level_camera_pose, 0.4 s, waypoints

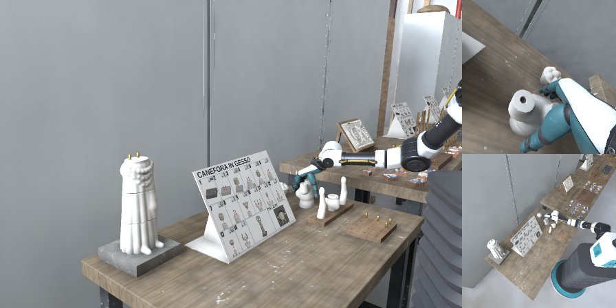R 329 521 1548, 0 100 0, -71 0 70, 96, tips 15 -10 123, 21 103 125, 4 105 125, -12 106 122, -28 103 103. Base. Camera 585, 0 22 97, 100 -1 0
R582630637500600500429500570096t500500500i500500500m500500500r500500500l500500500 B500500500

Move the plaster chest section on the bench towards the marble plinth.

R582630637500600500429500570079t500513501i500497500m500491500r500491500l501496502
